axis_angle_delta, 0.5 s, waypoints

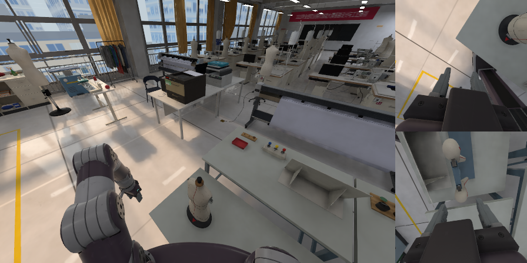R -105 -666 358, 0 0 -100, 74 -67 0, 70. L 386 371 403, 0 0 -100, -28 -96 1, 49. Base. Camera 26 0 1176, 79 2 -61, 3 -100 0

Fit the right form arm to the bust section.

right position: -0.2 -0.1 -0.7; rotation: -0.82 0.54 -0.19 0.4
left position: -0.1 0.3 -0.2; rotation: 0.95 -0.30 -0.02 0.3
base: 0.0 0.0 0.1
